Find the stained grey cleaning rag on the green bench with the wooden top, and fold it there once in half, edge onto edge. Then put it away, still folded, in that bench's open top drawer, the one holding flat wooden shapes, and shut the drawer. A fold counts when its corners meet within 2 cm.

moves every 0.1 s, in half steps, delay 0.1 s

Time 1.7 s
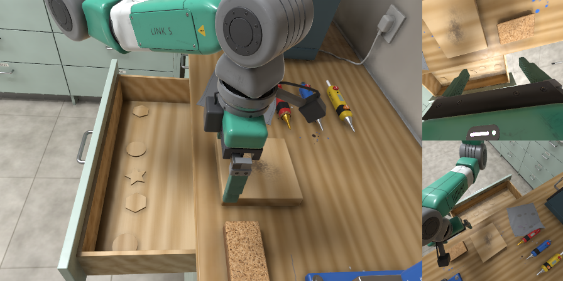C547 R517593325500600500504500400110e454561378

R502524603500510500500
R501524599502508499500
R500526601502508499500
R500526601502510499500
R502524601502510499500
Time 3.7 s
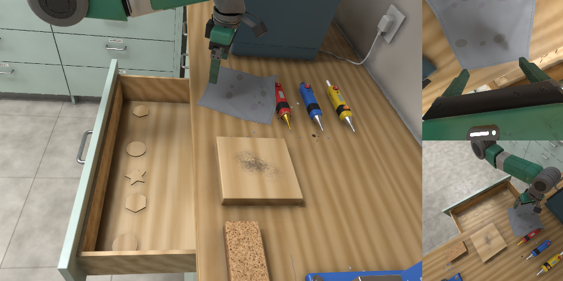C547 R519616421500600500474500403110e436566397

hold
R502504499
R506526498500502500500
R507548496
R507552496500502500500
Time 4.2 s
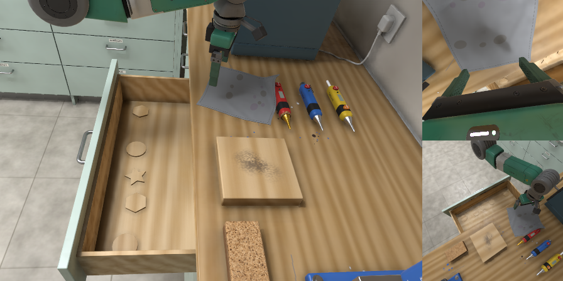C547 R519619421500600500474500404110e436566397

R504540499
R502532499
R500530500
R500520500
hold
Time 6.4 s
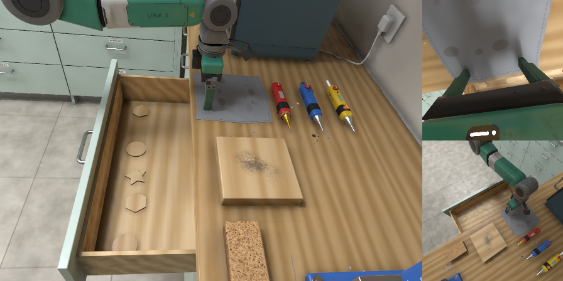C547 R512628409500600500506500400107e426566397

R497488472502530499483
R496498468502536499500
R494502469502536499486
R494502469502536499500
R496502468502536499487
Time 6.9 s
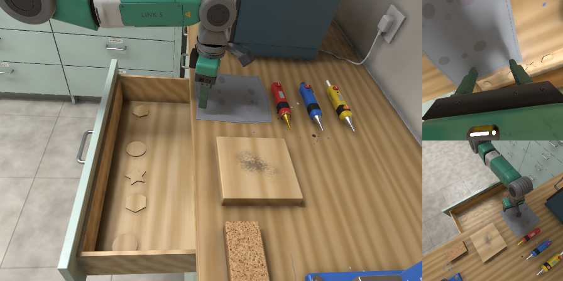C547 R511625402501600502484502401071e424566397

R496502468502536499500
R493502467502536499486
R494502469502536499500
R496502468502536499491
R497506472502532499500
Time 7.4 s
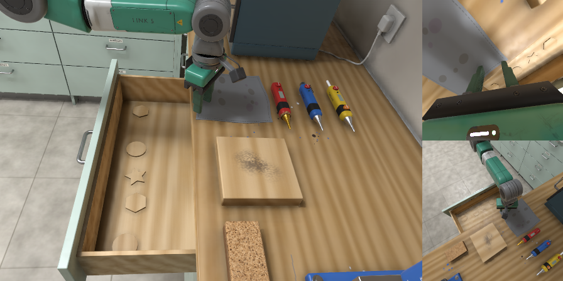C547 R509625393502600504450504414038e421566397

R496512476502526499500
R496522486500516500500
R498526494500506500494
R502516501
R505506503499500498494
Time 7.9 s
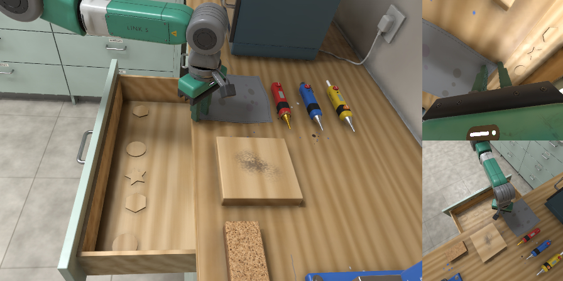C547 R508629388503600504434505425023e421566398

R505506505
R504506507500498500494
R504506507
R502506506500500500497
R502506508
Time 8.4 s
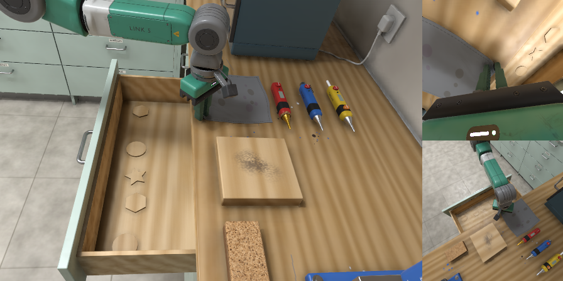C547 R509629388503600504434505425012e422566397

R502506508500500500495
hold
R501506504
hold
hold
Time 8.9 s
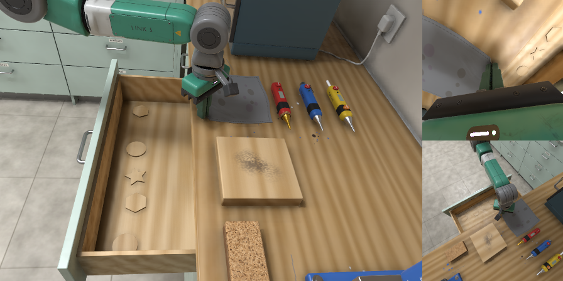C547 R510629389503600504434505425002e422566397

hold
R512488513497498503500
R525472524493500506500
R541466531492510510500
R545474531495518514500
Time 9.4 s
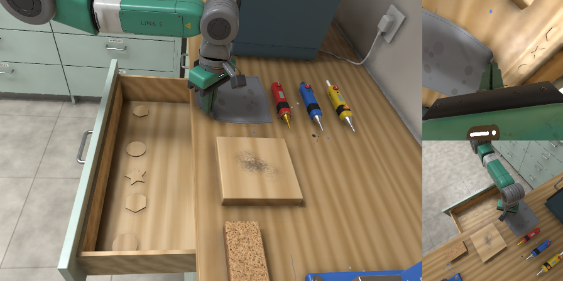C547 R514626393501600501433501425002e426566397

R553480529497524513500
R552484526499526513500
R546488519498530509500
R540492510496534507500
R535496505496536507500
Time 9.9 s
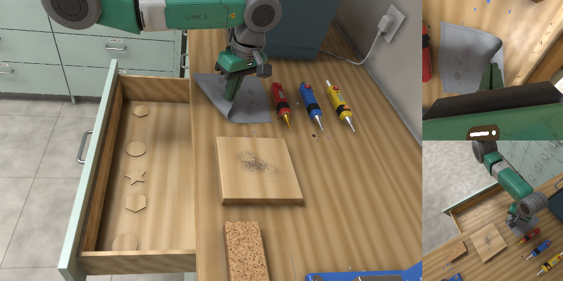C547 R527621399490599499418491444002e445565394

R536496503496536507500
R533498502495536505500
R535498501495536505500
R535498499493536506500
R538496496493536506500
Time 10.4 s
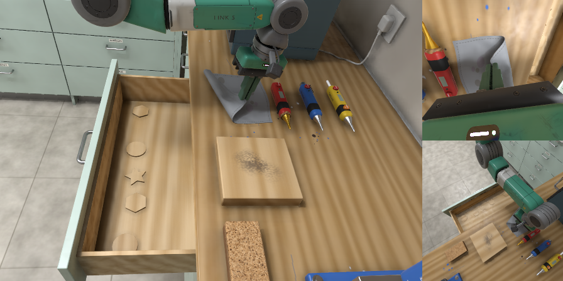C547 R536621400483599499405483474002e458562393

R538496494493536506500
R537496490493534504500
R536496486492532502500
R532496479494530500500e532484489
R532494473495526495500e521488486
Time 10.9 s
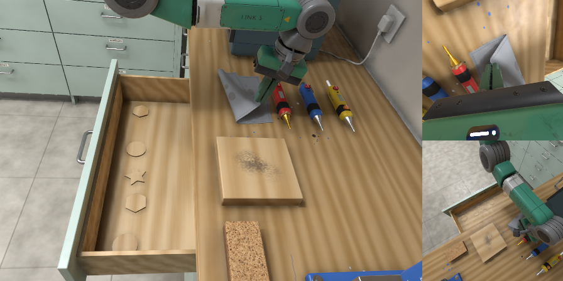C547 R544620398478598498402478503002e471556393

R529494468496522493500
R526504474497520490500
R524516481497518488500
R517528493499514488500
R512532499499512488500
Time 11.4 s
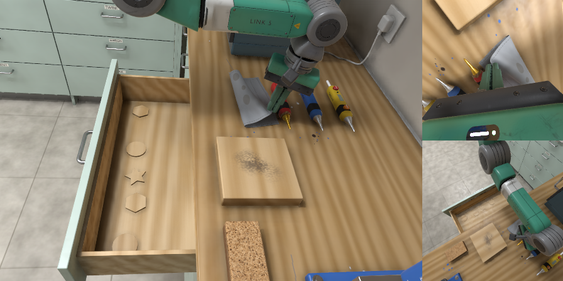C547 R552621391485599499404486525002e475554391

R504522501
R502508501
hold
hold
R508510498501504487500
R514518496501508479511
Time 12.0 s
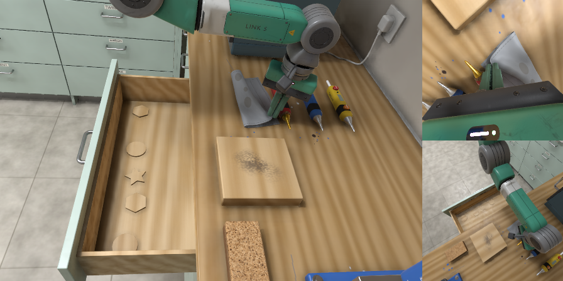C547 R554625391489599499405490529002e474554391

R508514498500506484500
hold
hold
R500498500
R497486503502496499500
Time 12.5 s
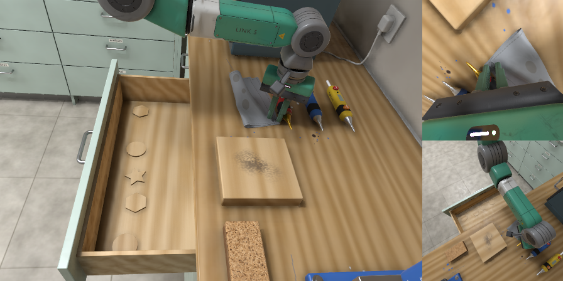C547 R556627391500600500406500533013e470557391

R491472504500490500500
R487474505500480500500
R486486508500472500500
R486494510500468500500
R486494510500466500500
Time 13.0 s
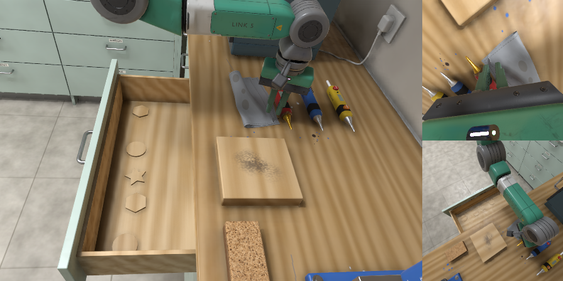C547 R553623392500600500402500520013e466558391

R486496510501466502500
R486496508501470502500
R491496506500480500500
hold
hold
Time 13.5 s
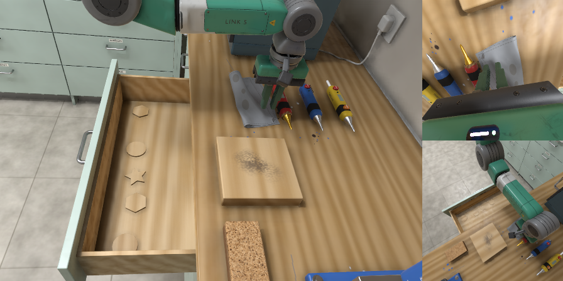C547 R550621394500600500400500494013e463560392

hold
R504520499500502500487
R508538500
R515534494500500500500
R523518486
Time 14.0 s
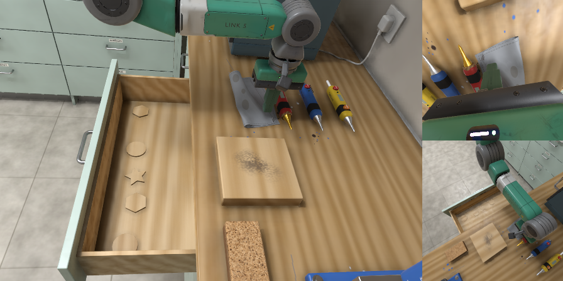C547 R550625394500600500400500493000e464559392

R527506478
R525502479
R521506484
R514504490
R500476500
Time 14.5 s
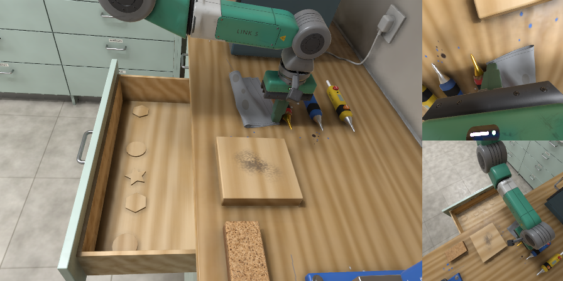C547 R557628390500600500400500493000e471556390

R492446510500496500510
R488452518500484500507
R491472521500470500508
R490484523500462500500
R490486525500460500504
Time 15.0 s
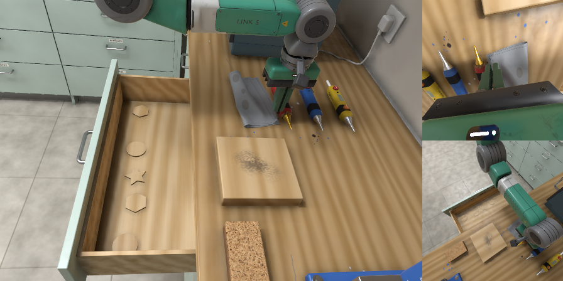C547 R556620392501600500401501485004e469557390

R491488527501460502500
R491488527501460502504
R493488527500462500500
R489488528500462500503
R491488527500462500500
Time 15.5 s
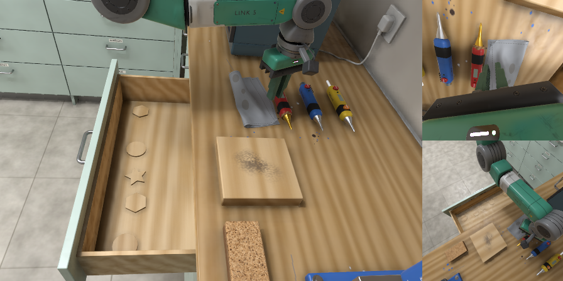C547 R553616399500600500415500448013e467558392

R493488527500462500504
R491488527500462500500
R491488527501462502503
R491488527501462502500
R493488527500460500503
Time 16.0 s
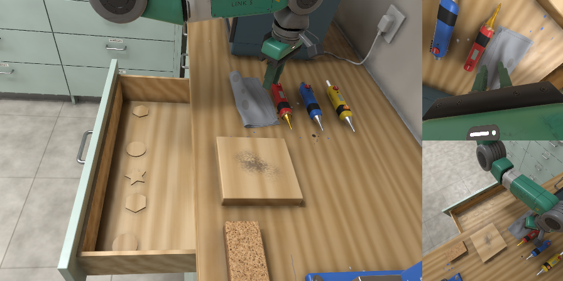C547 R551613406500600500438500422023e465559393

R490490525500462500500
R490488525500462500503
R491488527500462500500
R491488529500462500504
R491488527500462500500
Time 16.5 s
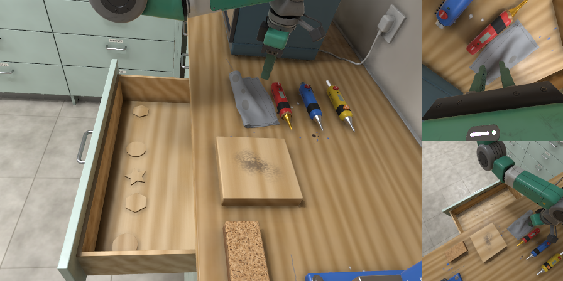C547 R549610413500600500466500406029e464559393

R493488527500460500503
R491488527501462502500e503498495
R492488525500466500500
R495492514500478500500
hold
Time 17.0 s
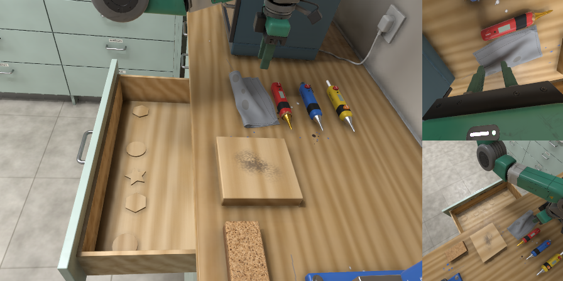C547 R546607420500600500503500400036e464559393

hold
hold
R495530505500492500500
R492560510500482500500
R489580513500476500500
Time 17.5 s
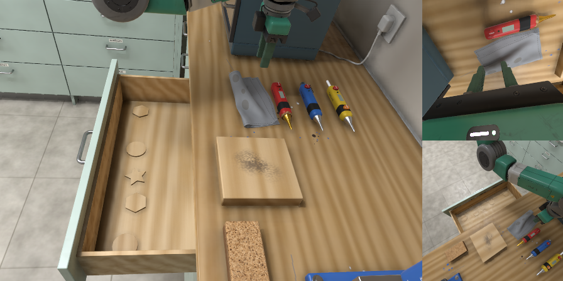C547 R546608422500600500509500400036e464559394

R493578512500476500500
R492564510500482500500
R498544507
R501532502
R504526501
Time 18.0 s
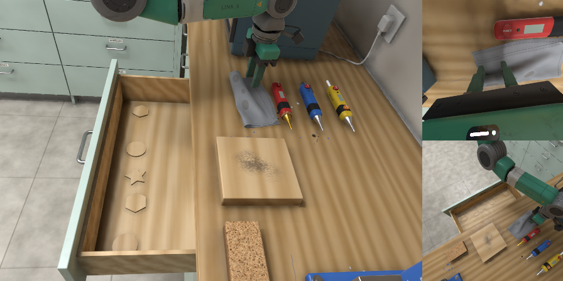C547 R544626424499600500526500403036e463560395

R509514502500504500500
R518504504500508500500
R519504503499512498500
R518502504499512498500
hold
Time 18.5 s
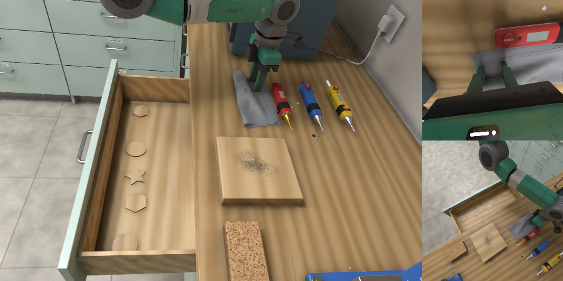C547 R547629425500600500521500402036e466558395

R504502501
hold
hold
hold
R502488506500498500500
R503474512500496500496
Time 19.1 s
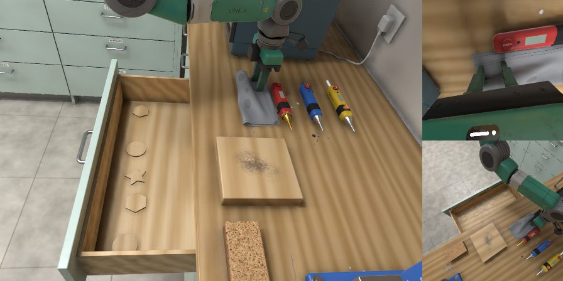C547 R548629425500600500518500402036e468558395

R507474517500488500500
R505484519500478500497
R508490523500474500500
R508494521500470500500
R505498513500448500500
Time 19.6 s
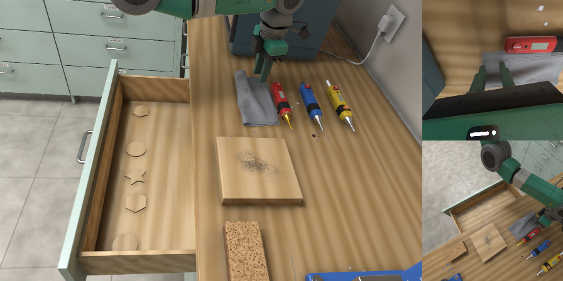C547 R550624430500600500531500405029e470557396

R501498504500424500500
R502498499500412500500
R500500500501410502500
R500502500501410502500
R500500500500408500500e508494483
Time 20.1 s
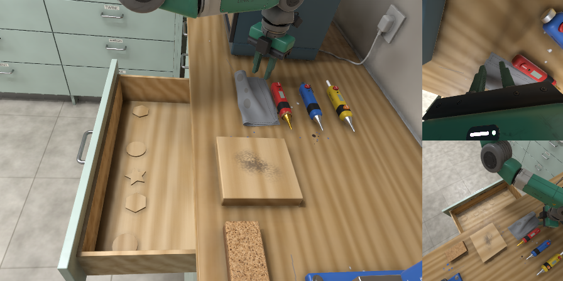C547 R550624431500600500583500444029e472555395

R500500500500408500500
R499502498500416500500
R498512501501448502500
R498520499499480504500
R500524500499496504500
